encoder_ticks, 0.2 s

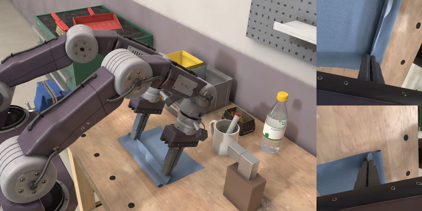R joints -2 53 73 0 78 -90, 428 -173 907, -41 -1 -91, -91 -3 41, 2. L joints -19 59 60 8 84 -72, 429 22 907, -41 -2 -91, -91 -3 41, 2. Torso joints 654. Camera 43 -729 1582, 45 71 -55, 85 -53 0
2024,2649,2878,2050,2936,1023,2,1834,2720,2727,2144,3000,1232,2,654

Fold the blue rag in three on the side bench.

2022,2623,2917,2047,2898,1027,30,1832,2696,2767,2139,2966,1232,30,654
